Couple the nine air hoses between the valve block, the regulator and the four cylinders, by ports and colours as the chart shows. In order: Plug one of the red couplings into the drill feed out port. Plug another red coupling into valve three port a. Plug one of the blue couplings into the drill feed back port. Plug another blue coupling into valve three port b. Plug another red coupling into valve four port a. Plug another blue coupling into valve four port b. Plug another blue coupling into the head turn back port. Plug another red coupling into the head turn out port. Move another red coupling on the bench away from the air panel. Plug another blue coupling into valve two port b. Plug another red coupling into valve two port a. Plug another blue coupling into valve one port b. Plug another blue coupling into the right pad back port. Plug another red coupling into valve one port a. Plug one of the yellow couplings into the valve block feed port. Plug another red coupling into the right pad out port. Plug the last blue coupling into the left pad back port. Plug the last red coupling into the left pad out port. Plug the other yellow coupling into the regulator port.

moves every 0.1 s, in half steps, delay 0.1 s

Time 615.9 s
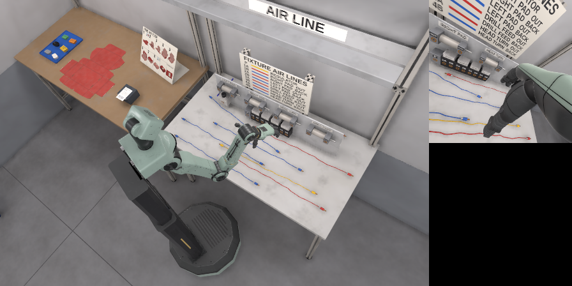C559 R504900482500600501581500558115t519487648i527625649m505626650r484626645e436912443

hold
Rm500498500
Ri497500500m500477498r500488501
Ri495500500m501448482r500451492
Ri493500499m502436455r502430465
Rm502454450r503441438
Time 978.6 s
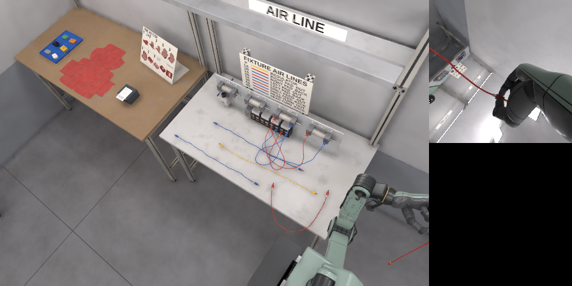C559 R633792316532493405595499532000t523541629i525566631m508555576r487552567e577874343

B487501482
B489501486
R502500500 B492501490
B496501493
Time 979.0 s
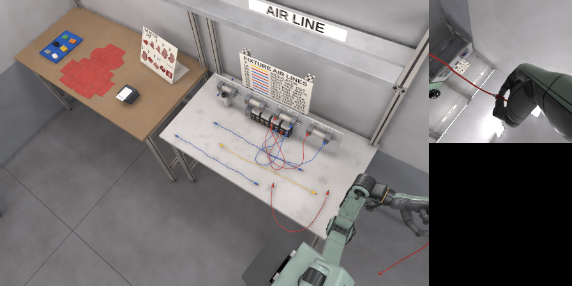C559 R631792314528493404596499528000t523541629i525566631m508555576r487552567e576874344

B498501496
B497501498
B495501498
B491501499
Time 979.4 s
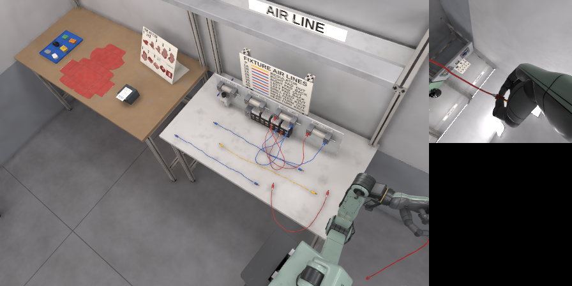C559 R631792314527493404596500527000t523541629i525566631m508555576r487552567e575874345

B486500501
B482500504
B479500505
B475500505
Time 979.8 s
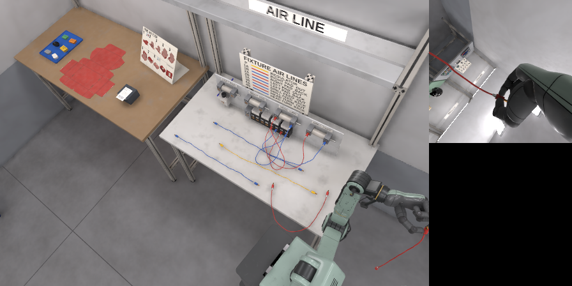C559 R625792319526493404597499526000t523541629i525566631m508555576r487552567e570874349

B471500507
B467500508
B464499508
B461499508
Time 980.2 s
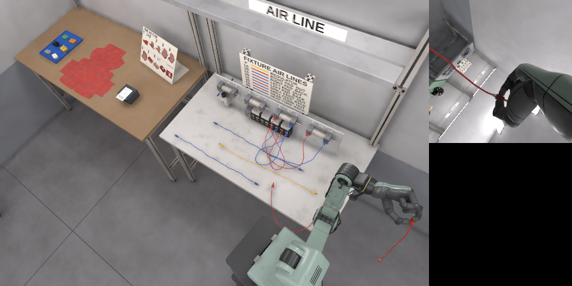C559 R615792328526493404597499526000t523541629i525566631m508555576r487552567e559874359

B458499506
B455499506
B452499505
B449499504
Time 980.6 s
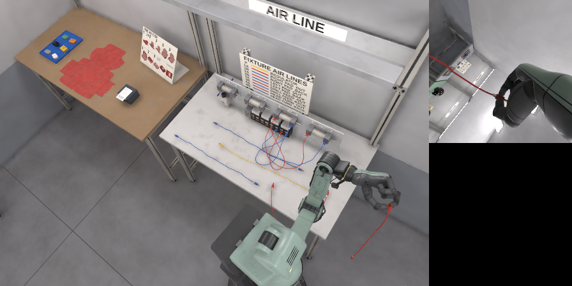C559 R600792342527493404596499527000t523541629i525566631m508555576r487552567e545874373

B447499504
B445498503
B443498502
B441499499
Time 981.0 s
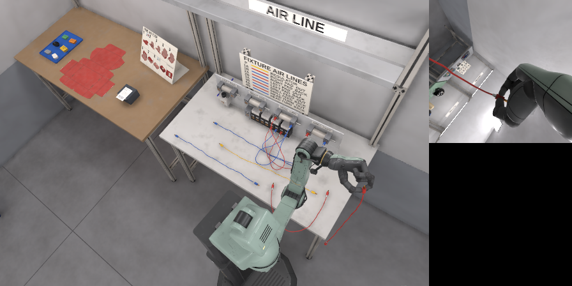C559 R582792361528493404596499528000t523541629i525566631m508555576r487552567e526874390

B439499498
B437499499
B436499499
B435499498
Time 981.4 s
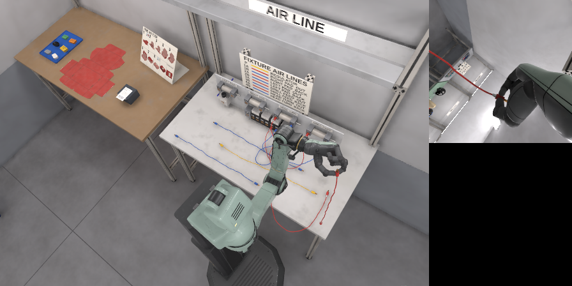C559 R561792379528493404596499528000t523541629i525566631m508555576r487552567e505874409

B435499498
R500500498 B434499498
B434499498
B433499498
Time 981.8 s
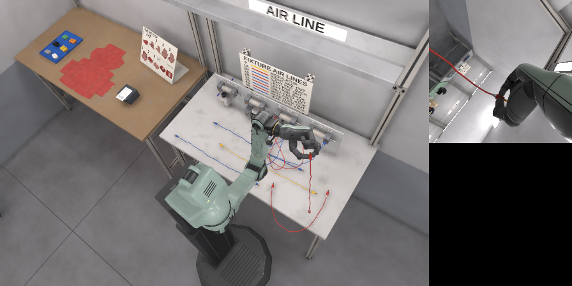C559 R539792399528493404596499528000t523541629i525566631m508555576r487552567e483874429

B434500498
B434500498
B435500500
B436500500
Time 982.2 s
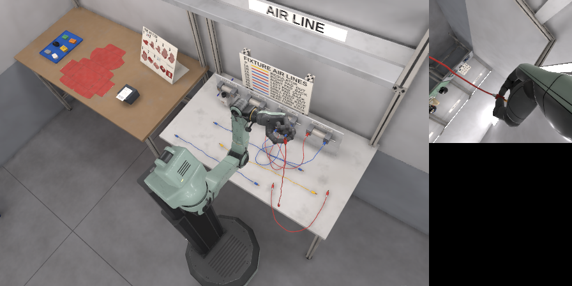C559 R517792419527493404596499528000t523541629i525566631m508555576r487552567e462874448

B436500500
B438500500
B439500500
B441500500
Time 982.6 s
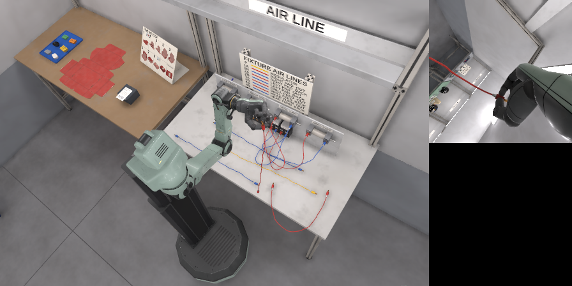C559 R497792438527493404596499528000t523541629i525566631m508555576r487552567e441874467

B443500500
B446500500
B448500500
B450500500
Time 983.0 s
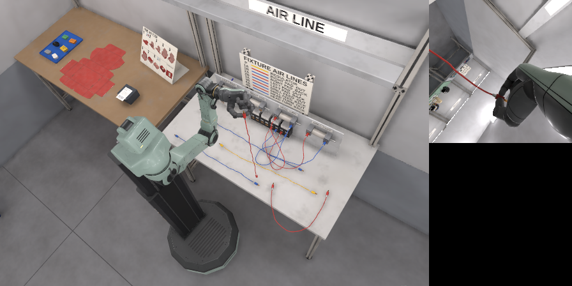C559 R479792454527493404596499528000t523541629i525566631m508555576r487552567e423874484

B453499500
B456499500
B459500499
B462500498
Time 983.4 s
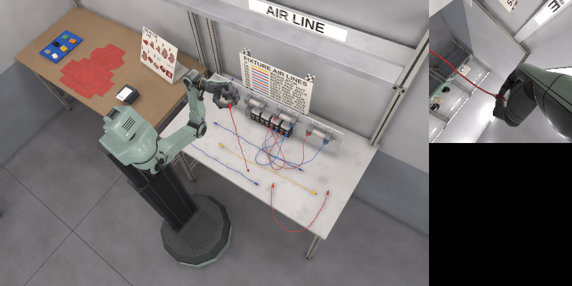C559 R464792468528493404596499528000t523541629i525566631m508555576r487552567e408874497

B466500500
B470500500
B472500500
B476500500
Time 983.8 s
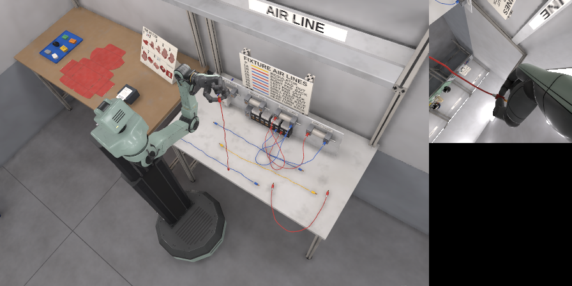C559 R453792477528493404596499528000t523541629i525566631m508555576r487552567e398874507

B480500500
B484500500
B487500500
B491500501
